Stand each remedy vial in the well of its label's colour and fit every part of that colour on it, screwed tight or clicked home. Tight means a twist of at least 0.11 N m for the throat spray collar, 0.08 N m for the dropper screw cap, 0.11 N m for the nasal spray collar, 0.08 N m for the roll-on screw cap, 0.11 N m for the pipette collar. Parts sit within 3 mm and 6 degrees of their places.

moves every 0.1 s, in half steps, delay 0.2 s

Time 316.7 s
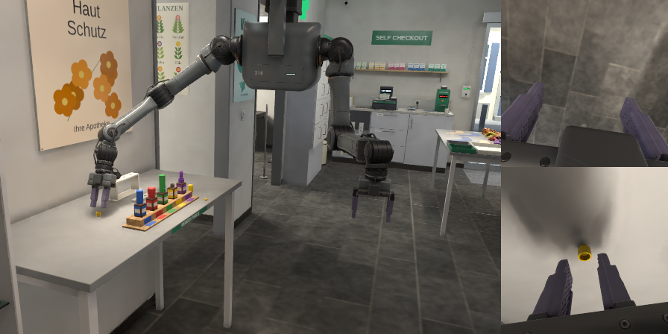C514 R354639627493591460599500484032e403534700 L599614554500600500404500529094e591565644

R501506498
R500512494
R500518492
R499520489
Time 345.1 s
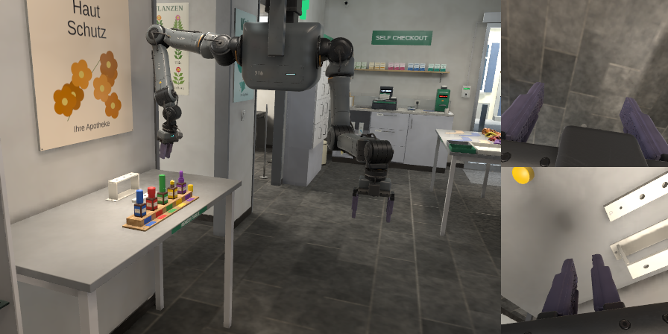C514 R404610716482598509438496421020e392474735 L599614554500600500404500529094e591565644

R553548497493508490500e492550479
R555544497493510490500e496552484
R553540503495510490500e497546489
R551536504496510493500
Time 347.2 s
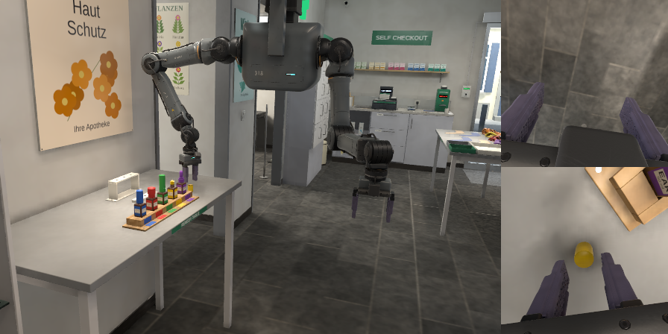C514 R432635716500600500424500435040e391500728 L599614554500600500404500529094e591565644

hold
hold
hold
R500512500
R500524500
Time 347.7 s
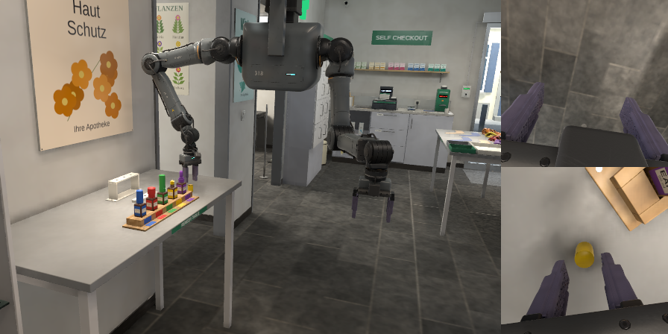C514 R432635717500600500424500435040e391500728 L599614554500600500404500529094e591565644

R502538499
R502548501498500499500
R500538500
R499522502
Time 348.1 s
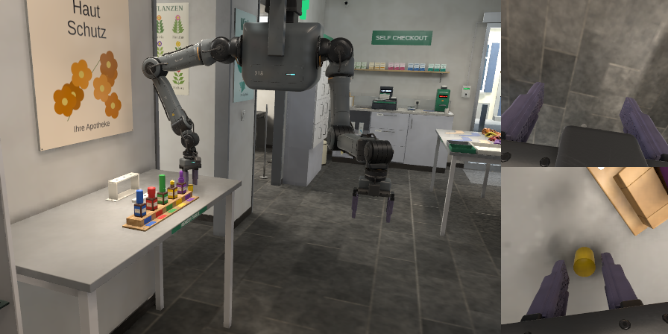C514 R432641716500600500424500435040e391505727 L599614554500600500404500529094e591565644

R498510499
hold
hold
R500498500500500500460
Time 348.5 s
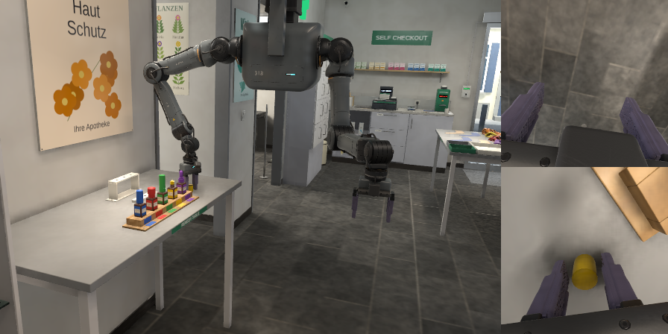C514 R433646717500600500424500435040e393510726 L599614554500600500404500529094e591565644

hold
R500500500
hold
hold
hold
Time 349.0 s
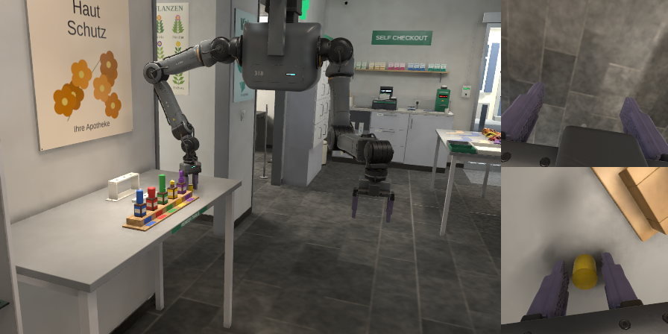C514 R433646717500600500424500435026e393510726 L599614554500600500404500529094e591565644

hold
hold
R499490498
R498476493
R495458482500494500500
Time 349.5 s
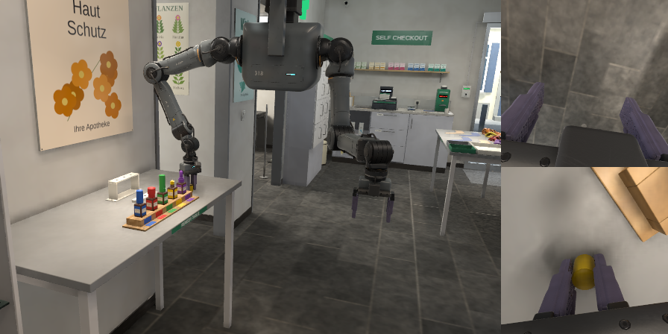C514 R433645716500600500424500435025e393510726 L599614554500600500404500529094e591565644

R492440469500488500500
R488426455500480500500
R485418450500472500500
R486416446500468500500
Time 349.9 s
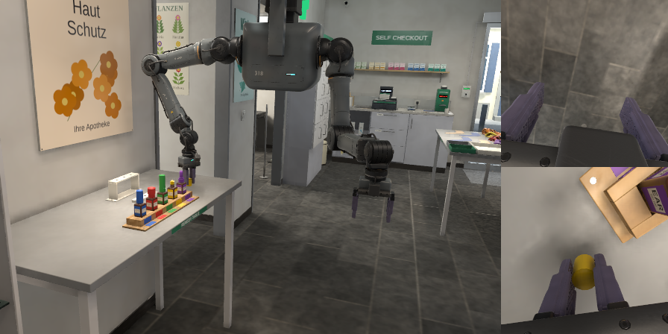C514 R431635711500600499429500430025e391502727 L599614554500600500404500529094e591565644

R487418444502468501500
R485426437502468501500
R482436426500468500500
R479458415501466498500
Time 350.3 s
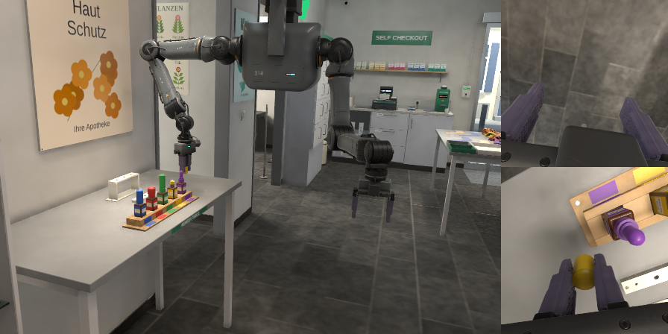C514 R428616699500600500447500415025e389487728 L599615554500600500404500529094e591565644

R477480406500468500500
R476496404500470500500
R476506410502472501500
R483522430502480501500
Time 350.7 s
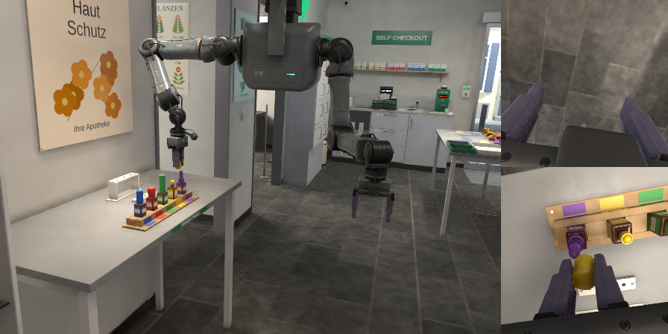C514 R423608677500600499473499404025e388490724 L599614554500600500404500529094e591565644

R492534456500488500500
R495534480
R497526495
R500514500
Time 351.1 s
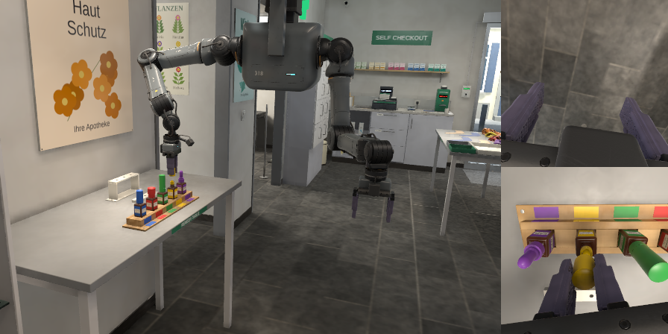C514 R420614667500600500483500401025e388499718 L599614554500600500404500529094e591565644

hold
hold
hold
hold
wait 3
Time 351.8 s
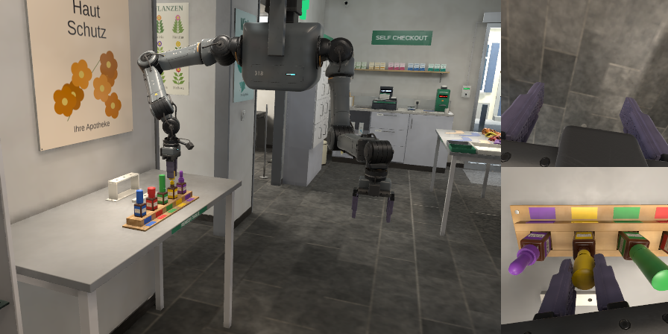C514 R420616667500600500483500401025e388501717 L599614554500600500404500529094e591565644

hold
R500502500
hold
R502506501
R502512501
R502516501
R500518500
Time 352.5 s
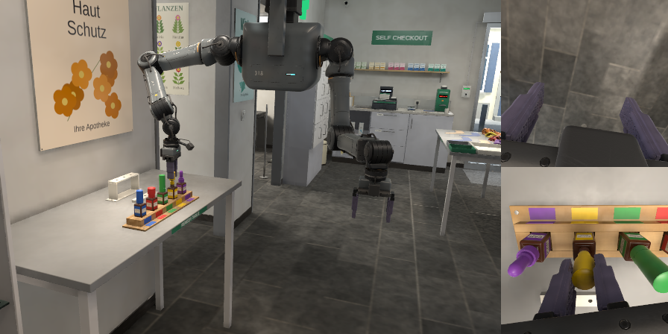C514 R420618667500600500483500401025e389502717 L599614554500600500404500529094e591565644

R500518500
R500518500
R500516500
R500512500
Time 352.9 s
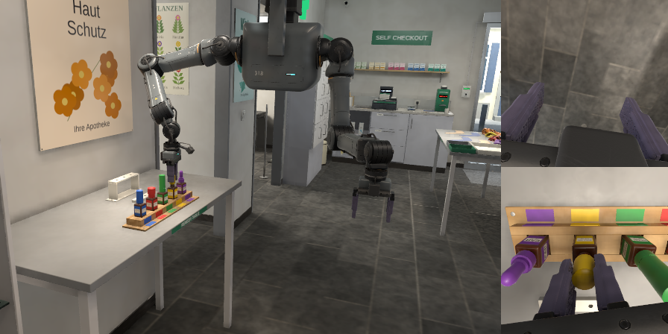C514 R420621667500600500483500401025e389504717 L599614554500600500404500529094e591565644

hold
hold
hold
hold
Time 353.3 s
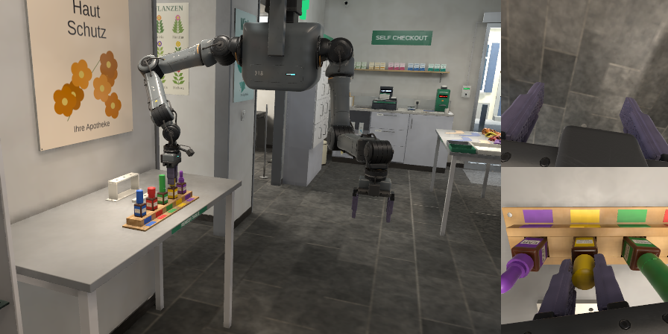C514 R420623667500600500483500401025e389505716 L599614554500600500404500529094e591565644

R500502500500536500500
R500502500500574500500
R500502500500596500500
R500502500500608500500
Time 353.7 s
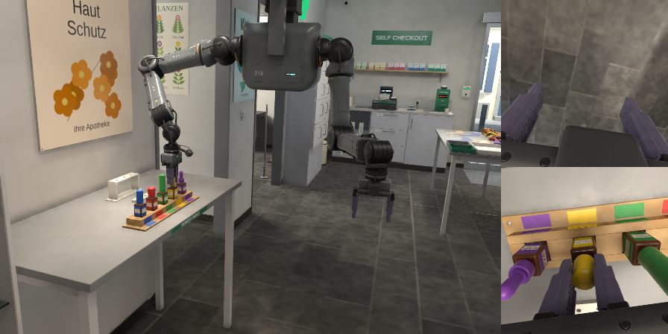C514 R420623667500600500457500410025e389506716 L599614554500600500404500529094e591565644

R500502500500614500500e501502496
R500502500500614500500
R500502500500614500500
R500502500500614500500
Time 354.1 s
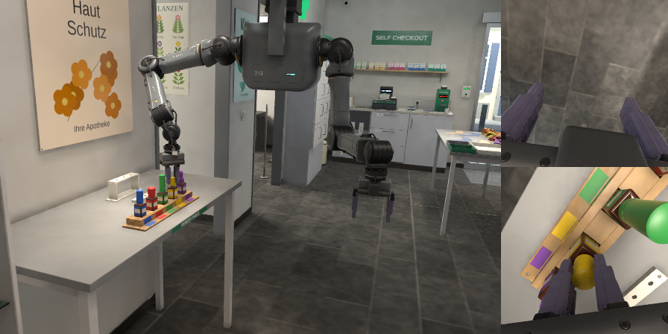C514 R420623667500600500404500472025e389506716 L599614554500600500404500529094e591565644

R500502500500614500500
R500502500500614500500
R500502500500614500500
R502500501500614500500
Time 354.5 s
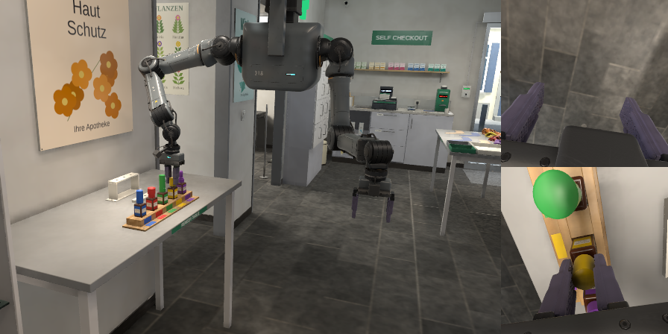C514 R420623667500600500411500546025e390506717 L599614554500600500404500529094e591565644

R502500501500614500500
R502502501500614500500
R500502500501614498500
R500500500501614498500
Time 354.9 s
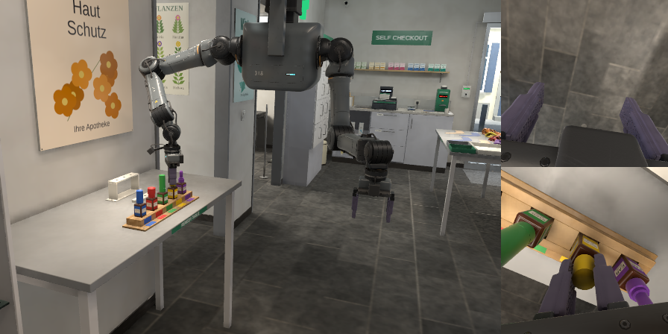C514 R420623667499600500489500599025e390507718 L599614554500600500404500529094e591565644

R502500501500614500500
R502500501500614500500e499498498
R502500501500614500500
R502500501501614498500
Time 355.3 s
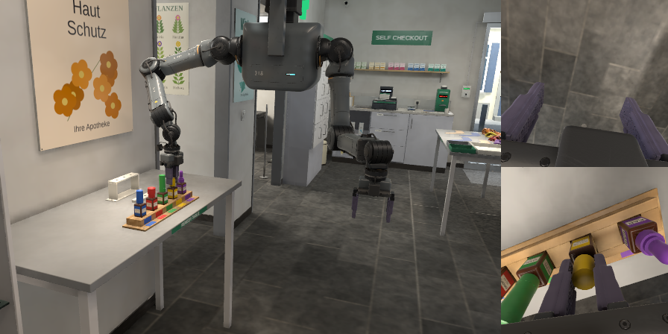C514 R420623667499600500561500579025e390508718 L599614554500600500404500529094e591565644

R502502501499614498500
R502500501498614499500
R502500499500614500500
R501500498501614498500
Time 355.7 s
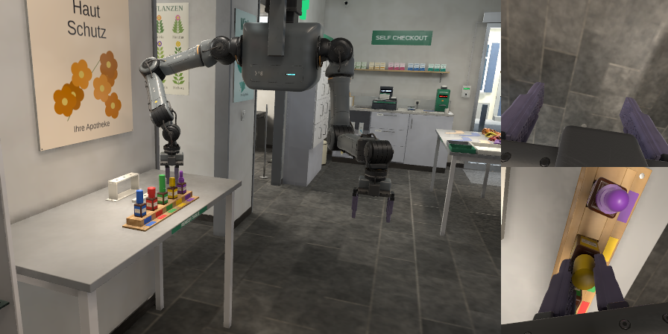C514 R420623667500600500600500493025e390508719 L599614554500600500404500529094e591565644

R500500500501614498500
R500500500500612500500
R500500500500604500500
R500500500500586500500
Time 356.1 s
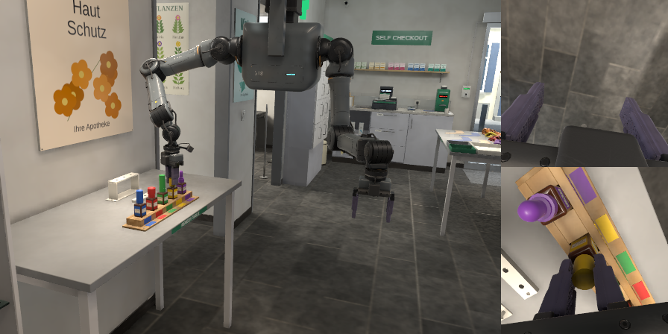C514 R420624667500600500560500420025e391509720 L599614554500600500404500529094e591565644

R500500500500550500500
hold
R500500500500502500500
hold
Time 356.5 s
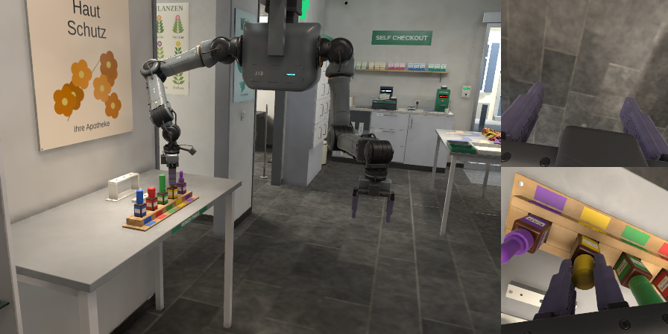C514 R420624667500600500523500403025e391509720 L599614554500600500404500529094e591565644

R500500500500500500515
R500500500500500500508
hold
hold
hold
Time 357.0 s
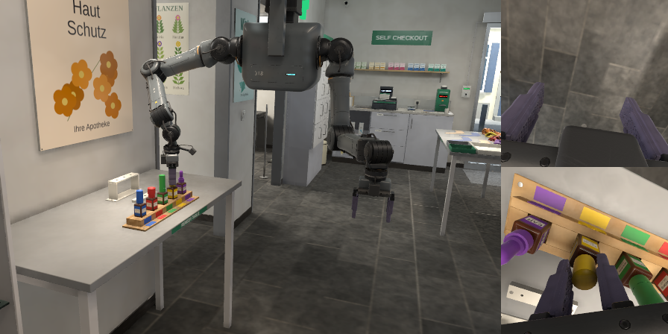C514 R420624667500600500523500403038e391509720 L599614554500600500404500529094e591565644

hold
R500500500500494500500
R500500500500464500500
R500500500500430500500
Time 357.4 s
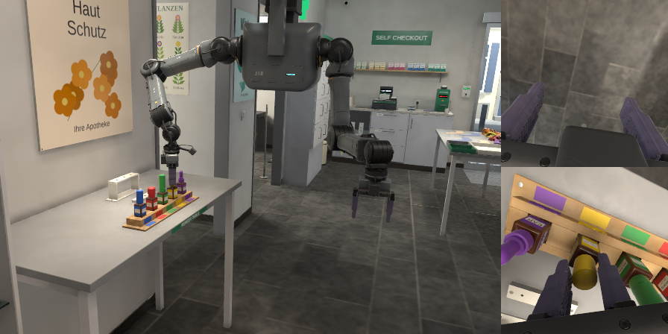C514 R420624667500600500524500403033e391509720 L599614554500600500404500529094e591565644

R500500500500406500500
R500500500500392500500
R500500500500386500500
R500500500500386500500
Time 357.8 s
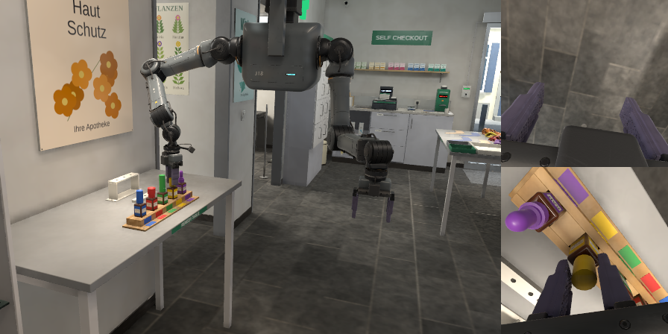C514 R420624667500600500579500439033e391509720 L599614554500600500404500529094e591565644

R499500502500388500500
R500500500500388500500
R500500500500386500500
R500500500500386500500
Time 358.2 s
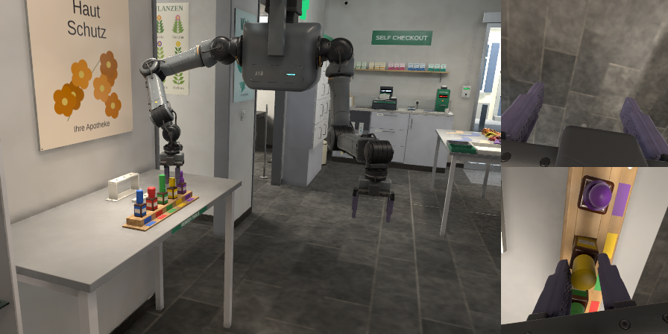C514 R420624667500600500600500510033e391509719 L599614554500600500404500529094e591565644

R498500499500386500500e496492493
R500500500500386500500
R500500500500386500500
R502500501500388500500
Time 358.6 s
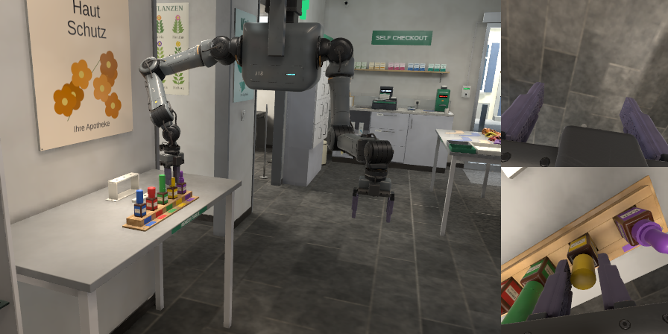C514 R420624667500600500556500583033e390508718 L599614554500600500404500529094e591565644

R500500500500388500500
R500500500500386500500
R500500500500386500500
R500500500500386500500
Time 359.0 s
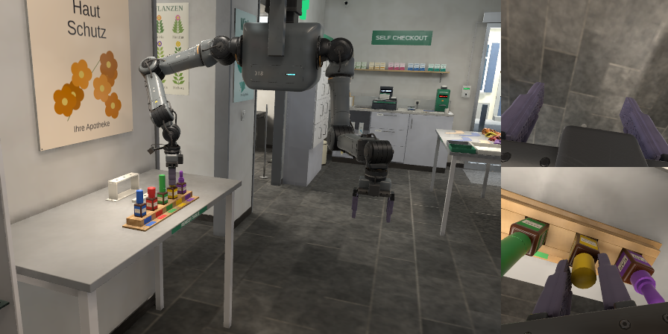C514 R420624667500600500463500593033e390507717 L599614554500600500404500529094e591565644

R500500500500386500500
R501500498500386500500
R500500500500388500500
R500500500500390500500
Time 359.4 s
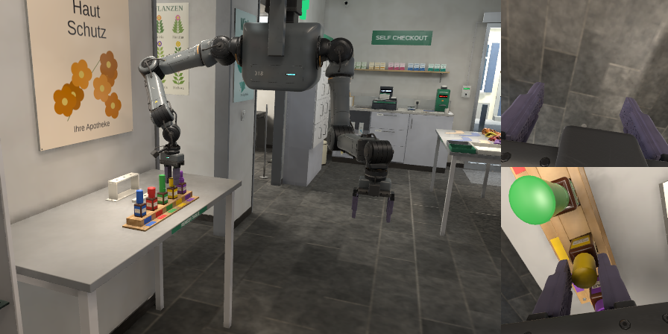C514 R420624667500600500405500531033e390507717 L599614554500600500404500529094e591565644

R500500500500398500500
R500500500500414500467
R500500500501450498500
hold
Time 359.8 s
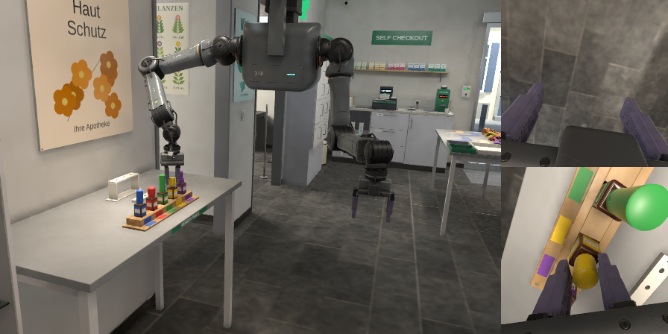C514 R420624667500600500407500464033e390506716 L599614554500600500404500529094e591565644

R500500500500498500500
hold
hold
R500500500500506500500
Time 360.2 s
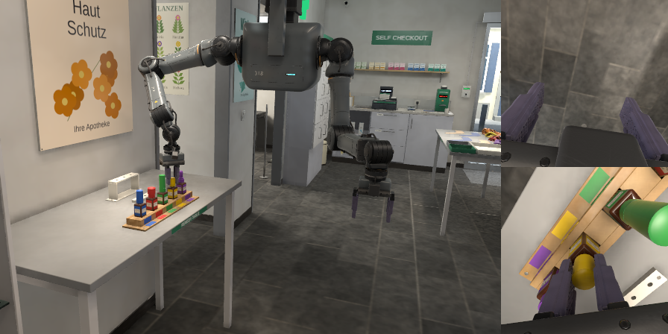C514 R420624667500600500413500451025e390506716 L599614554500600500404500529094e591565644

R500500500500536500500
R500500500500570500500
R499500502500594500500
R500500500500606500500
